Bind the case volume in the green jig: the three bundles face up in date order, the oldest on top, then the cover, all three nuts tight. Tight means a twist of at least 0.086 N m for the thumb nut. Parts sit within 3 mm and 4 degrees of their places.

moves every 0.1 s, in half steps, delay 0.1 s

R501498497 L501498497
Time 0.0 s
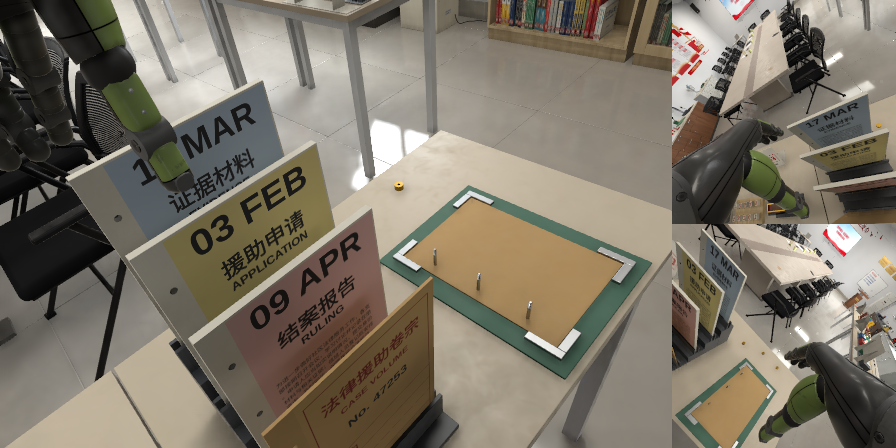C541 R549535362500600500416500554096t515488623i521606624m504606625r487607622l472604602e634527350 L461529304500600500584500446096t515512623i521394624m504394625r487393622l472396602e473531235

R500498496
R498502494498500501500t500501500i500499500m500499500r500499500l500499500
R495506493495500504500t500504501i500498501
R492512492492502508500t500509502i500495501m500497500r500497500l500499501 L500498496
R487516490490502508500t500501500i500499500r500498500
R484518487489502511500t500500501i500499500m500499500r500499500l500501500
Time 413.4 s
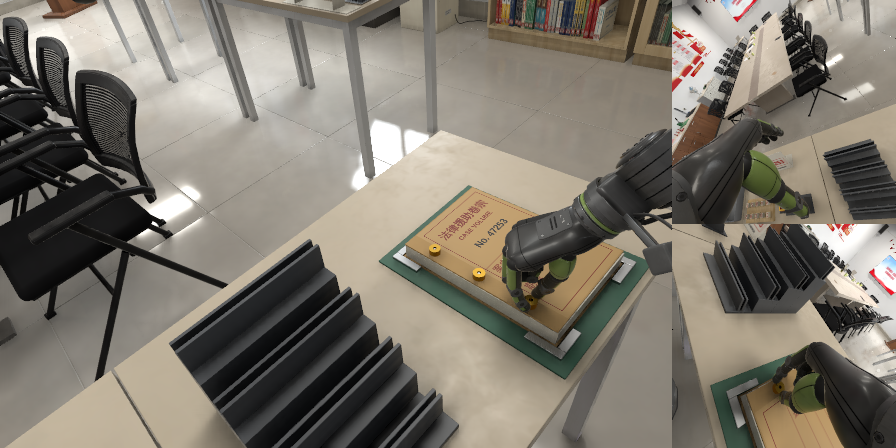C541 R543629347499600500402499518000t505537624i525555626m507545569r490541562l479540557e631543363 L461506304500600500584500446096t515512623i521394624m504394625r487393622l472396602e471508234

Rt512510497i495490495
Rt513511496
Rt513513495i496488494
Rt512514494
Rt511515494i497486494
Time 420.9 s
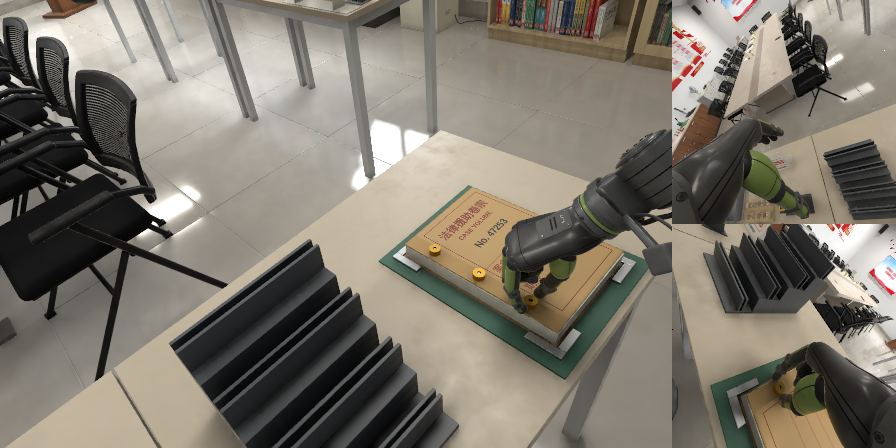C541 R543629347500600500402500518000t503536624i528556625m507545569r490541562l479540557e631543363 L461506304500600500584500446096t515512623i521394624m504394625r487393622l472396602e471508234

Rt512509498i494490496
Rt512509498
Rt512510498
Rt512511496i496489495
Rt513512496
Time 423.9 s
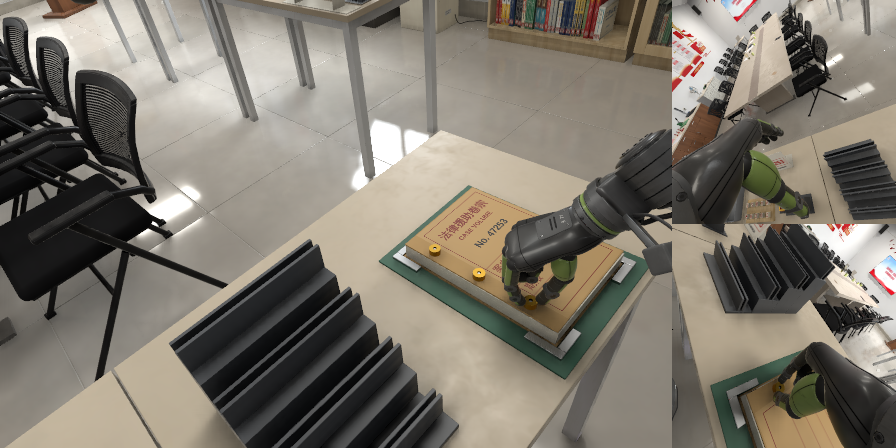C541 R543629347500600500402500518004t515533624i516559625m507545569r490541562l479540557e631543363 L461506304500600500584500446096t515512623i521394624m504394625r487393622l472396602e471508234

Rt501496500i499505500
Rt499497500i500504500
Rt494498500i505502500
Rt489502500i511498500
Rt487506500i512494500
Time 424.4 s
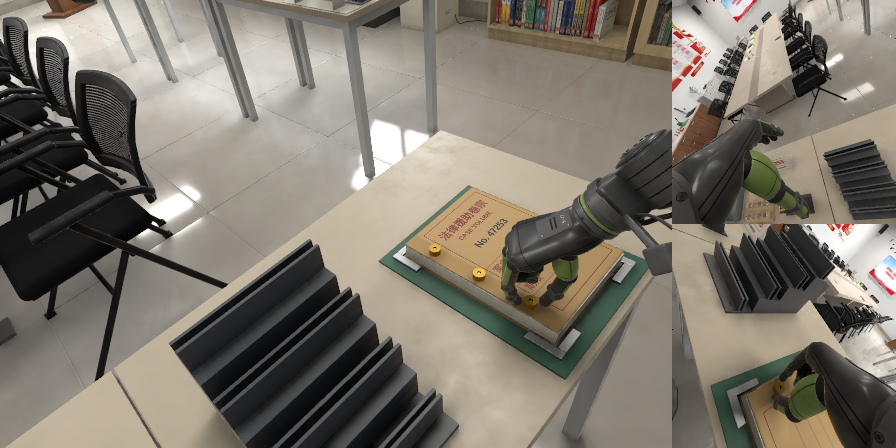C541 R543629347500600500402500518010t513529624i518564626m507545569r490541562l479540557e631543363 L461506304500600500584500446096t515512623i521394624m504394625r487393622l472396602e471508234

Rt492507500i508493500
Rt500510499i500491498
Rt509513498i495487496
Rt511514497i493485495
Rt512509499i495490497
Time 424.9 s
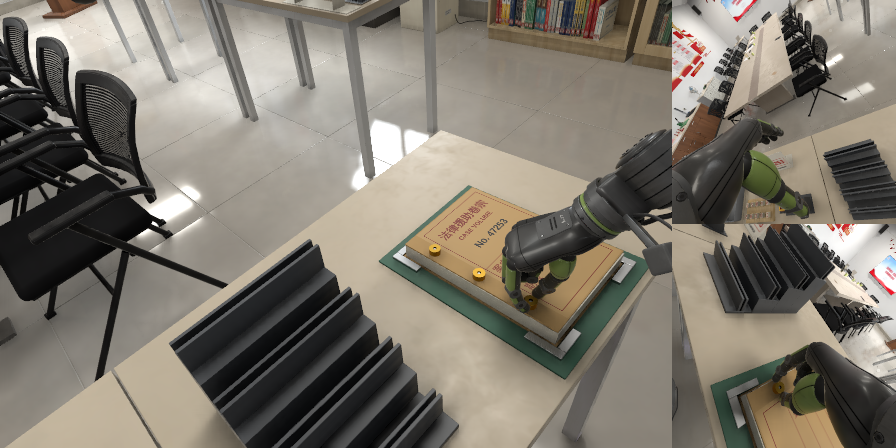C541 R543629347500600500402500518000t505537624i526555625m507545569r490541562l479540557e631543363 L461506304500600500584500446096t515512623i521394624m504394625r487393622l472396602e471508234

Rt512509498
Rt513510497i496490495
R501500497
Rt512512495i495488494
Rt512513495
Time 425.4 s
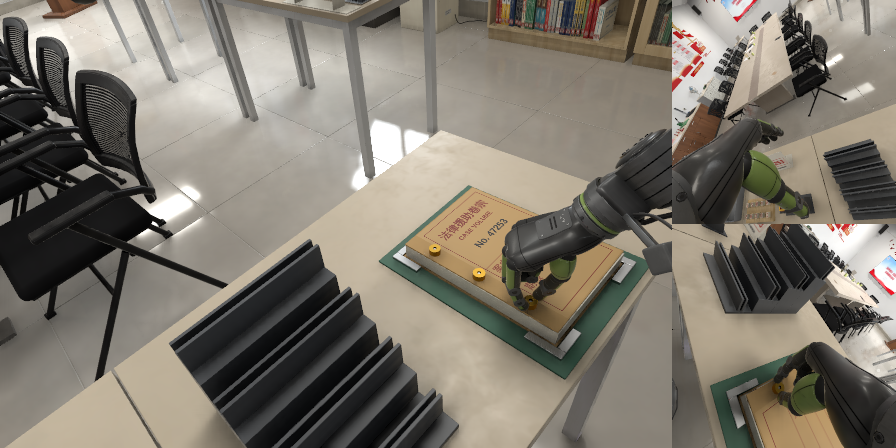C541 R543629347499600500402499518000t507535624i523557625m507545569r490541562l479540557e631543363 L461506304500600500584500446096t515512623i521394624m504394625r487393622l472396602e471508234

Rt512514495
Ri499486495
hold
Rt504499500i498502500
Rt503496500i498505500
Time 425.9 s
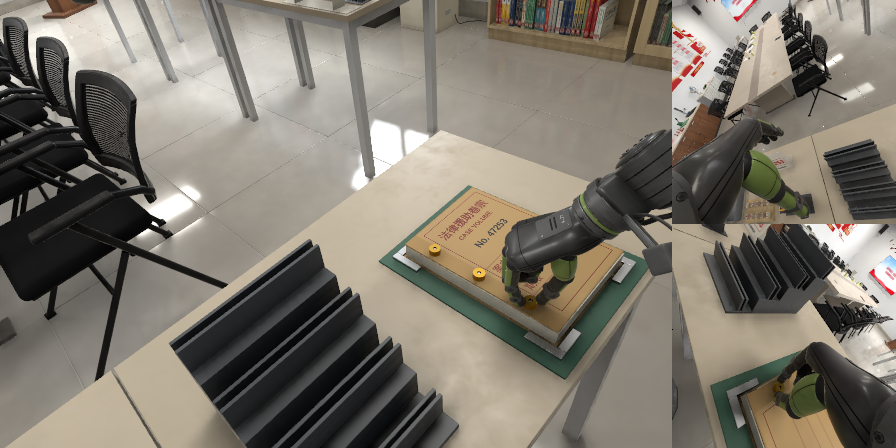C541 R543629347499600500402500518004t514533624i517559626m507545569r490541562l479540557e631543363 L461506304500600500584500446096t515512623i521394624m504394625r487393622l472396602e471508234

Rt502495500
Rt497497500i503503500
Rt490500500i508499500
Rt487505500i512496500
Rt488506499i510494499
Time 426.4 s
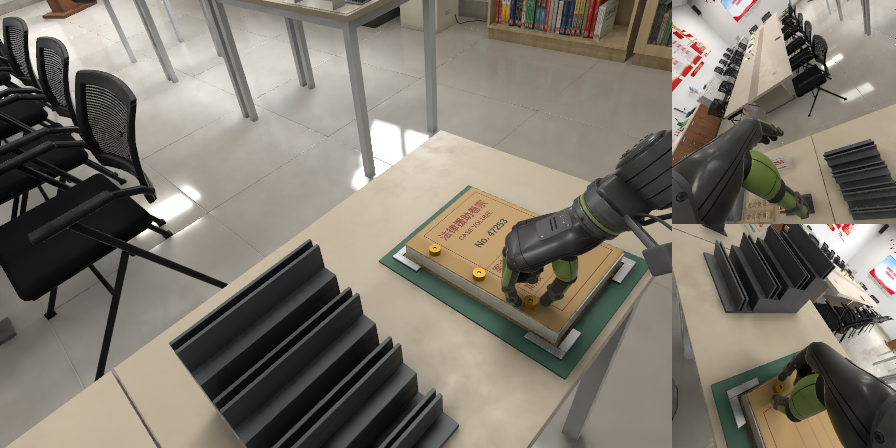C541 R543629347500600500402500518010t510529624i521563626m507545569r490541562l479540557e631543363 L461506304500600500584500446096t515512623i521394624m504394625r487393622l472396602e471508234

Rt497509499i504492499
Rt506512498i497489497
Rt511514498i493485496
Rt512509499i494489497
Rt512509498i495490496
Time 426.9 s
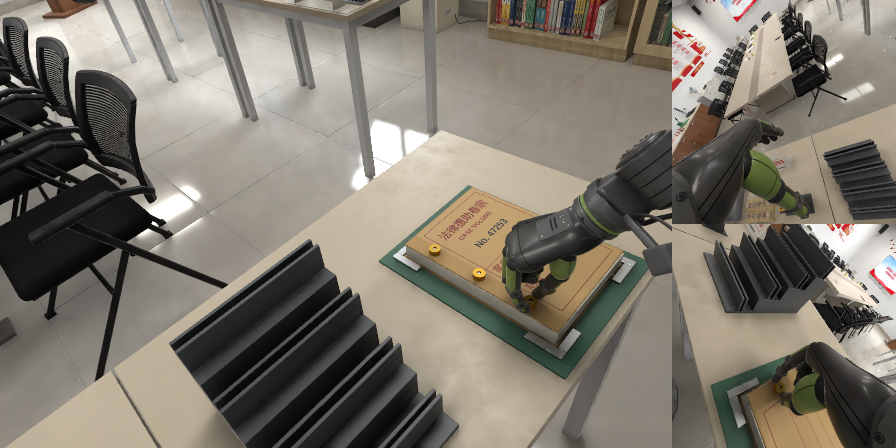C541 R543629347499600500402500518000t505537624i525555625m507545569r490541562l479540557e631543363 L461506304500600500584500446096t515512623i521394624m504394625r487393622l472396602e471508234

hold
Rt512511497i496489495
Rt512512496i496489495
Rt512513495i496488494
Rt512515494i497487494
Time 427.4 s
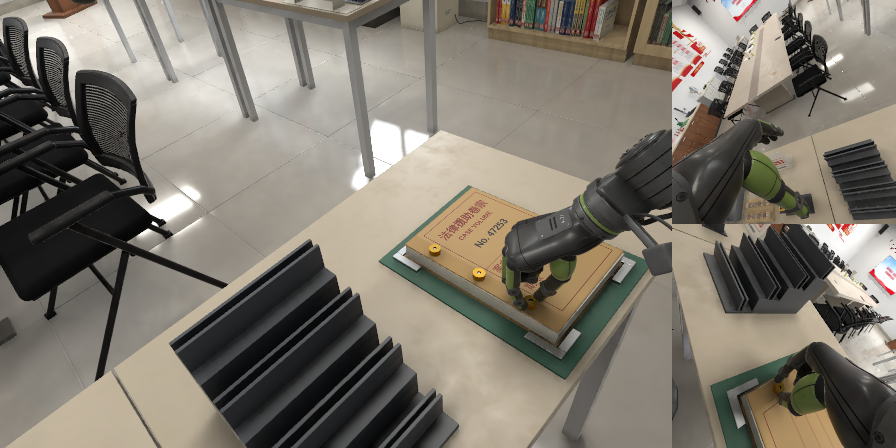C541 R543629347499600500402499518002t509534624i521558626m507545569r490541562l479540557e631543363 L461506304500600500584500446096t515512623i521394624m504394625r487393622l472396602e471508234

Ri498486494
hold
Rt503500500i498501500
Rt502497500i499503500
Rt501495500i499505500
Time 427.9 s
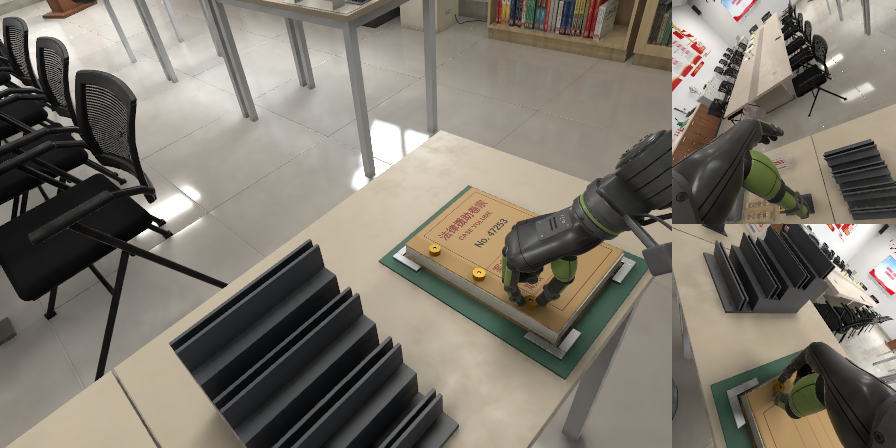C541 R543629347499600500402500518005t516532624i516560626m507545569r490541562l479540557e631543363 L461506304500600500584500446096t515512623i521394624m504394625r487393622l472396602e471508234

Rt498497499i501503499
Rt492499500i506501500
Rt488503500i511497500
Rt488506500i512494500
Rt493508500i506493500
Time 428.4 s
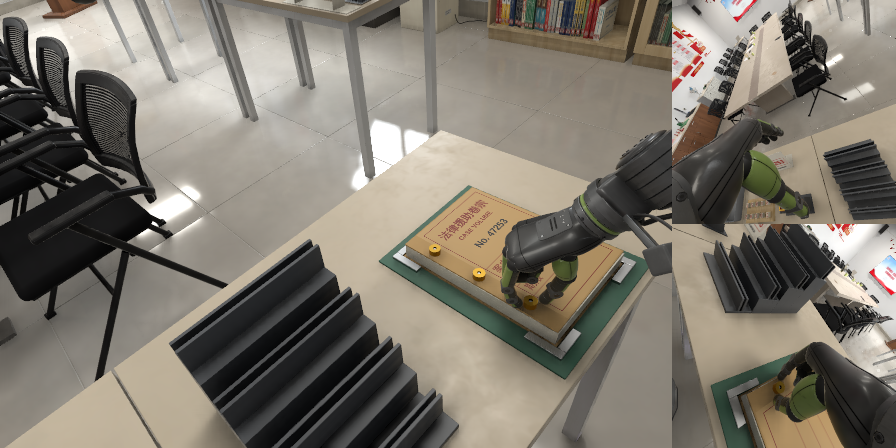C541 R543629347500600500402500518008t507530624i524562626m507545569r490541562l479540557e631543363 L461506304500600500584500446096t515512623i521394624m504394625r487393622l472396602e471508234

Rt502510499i499490498
Rt510513498i494486496
Rt512514497i494486495
Rt513509498i495490496
Ri495490496
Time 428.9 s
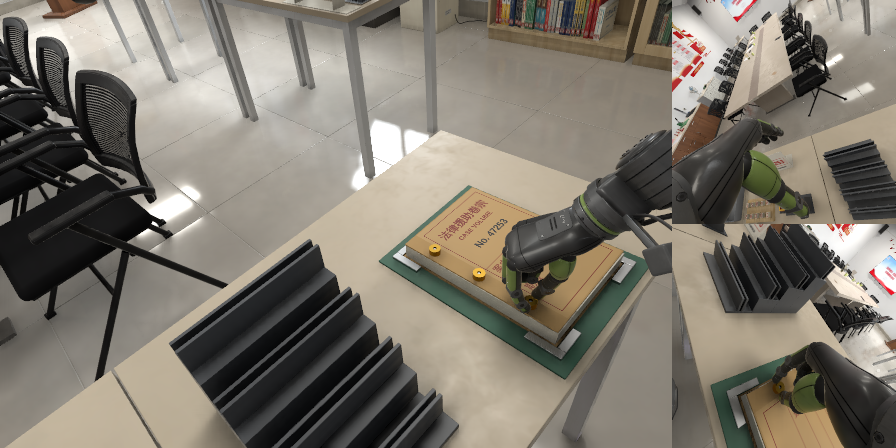C541 R543629347500600500402500518000t505537624i526554625m507545569r490541562l479540557e631543363 L461506304500600500584500446096t515512623i521394624m504394625r487393622l472396602e471508234

Rt513510497i495490495
Rt512511496i495489495
Rt512513495
Rt512514495i496487495
Rt511515494
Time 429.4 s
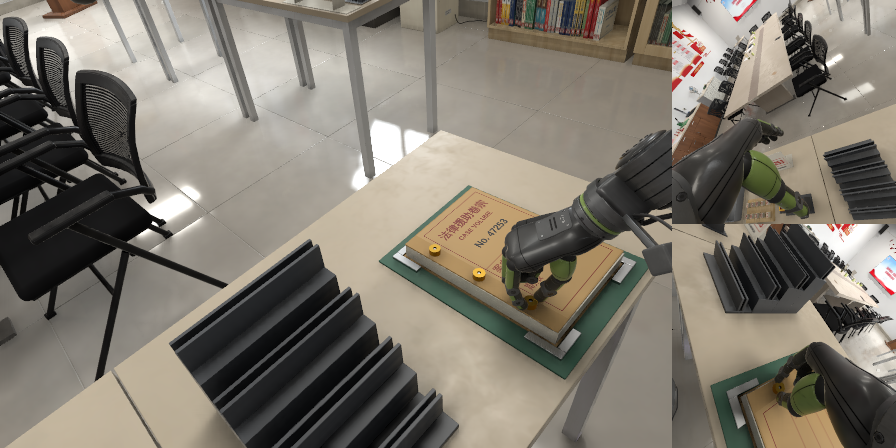C541 R543629347499600500402499518002t509534624i521557626m507545569r490541562l479540557e631543363 L461506304500600500584500446096t515512623i521394624m504394625r487393622l472396602e471508234

Ri498486494
Rt509516494
Rt504498500i498502500
Rt502496500i498505500
Rt500496500i499505500
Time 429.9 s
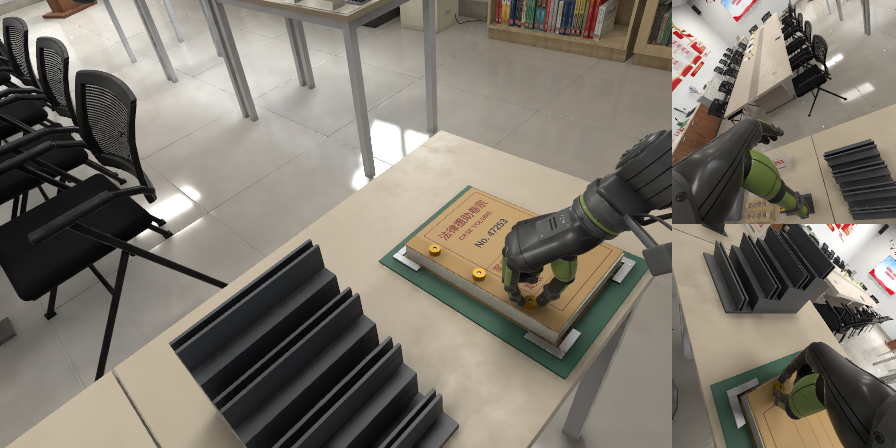C541 R543629347499600500402499518006t516532624i516560626m507545569r490541562l479540557e631543363 L461506304500600500584500446096t515512623i521394624m504394625r487393622l472396602e471508234

Rt495498500i504503500
Rt489501500i509499500
Rt486505500i512495500
Rt490507499i509493499
Rt499509499i503491498
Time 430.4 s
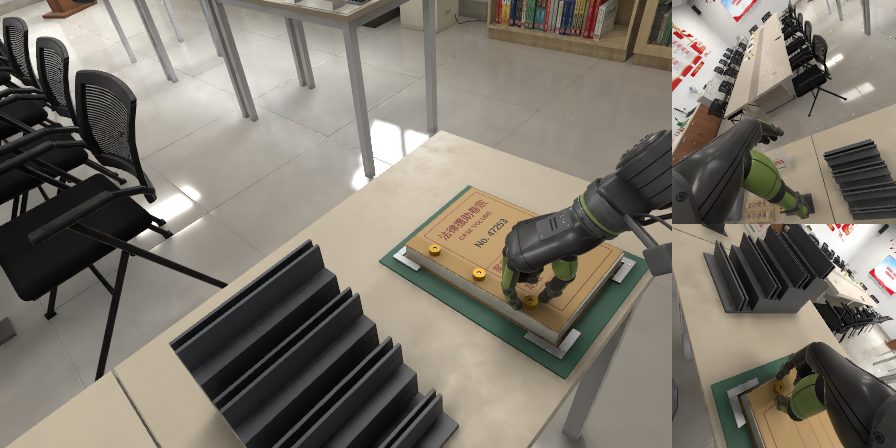C541 R543629347500600500402500518006t504531624i526561626m507545569r490541562l479540557e631543363 L461506304500600500584500446096t515512623i521394624m504394625r487393622l472396602e471508234

Rt507512499i496488497
Rt511514498i493486496
Rt512509499i494490497
Rt512509498
Rt513510497
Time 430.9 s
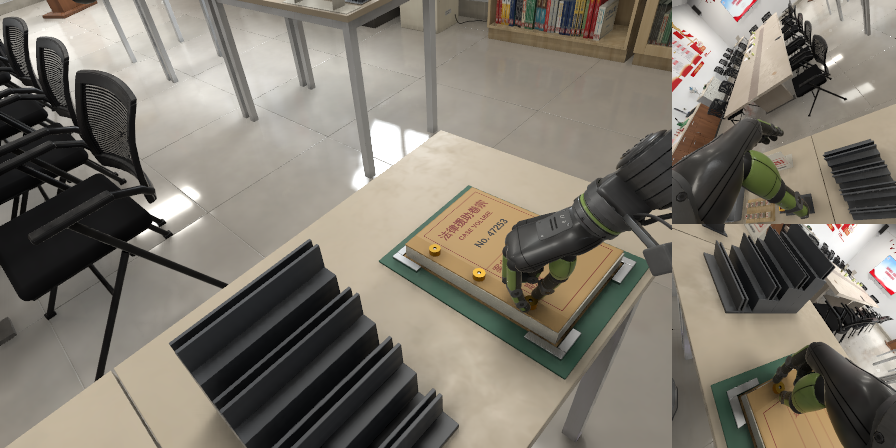C541 R543629347499600500402499518000t505537624i524555626m507545569r490541562l479540557e631543363 L461506304500600500584500446096t515512623i521394624m504394625r487393622l472396602e471508234

Rt513511496i496489495
Ri496489494
Rt513513495i496488494
Ri497487494
Rt511515494
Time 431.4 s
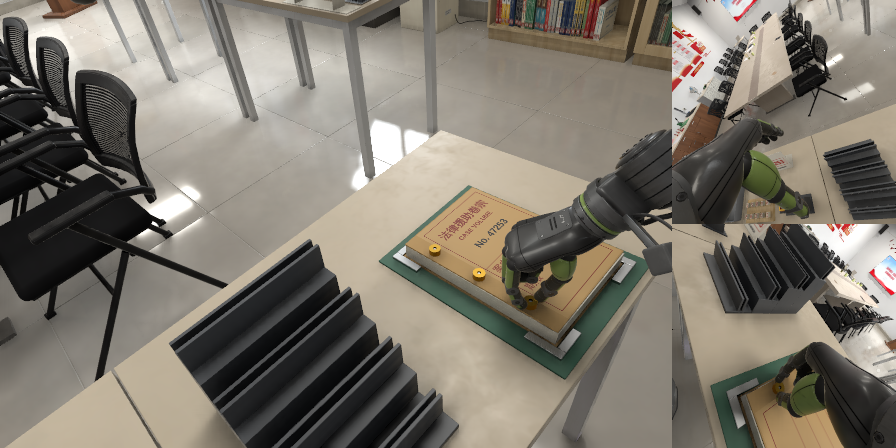C541 R543629347499600500402500518003t511534624i520558625m507545569r490541562l479540557e631543363 L461506304500600500584500446096t515512623i521394624m504394625r487393622l472396602e471508234

Rt509516494
Rt503499500i497501500
Rt502496500i498504500
Rt501496500i498505500
Rt497497500i502503500
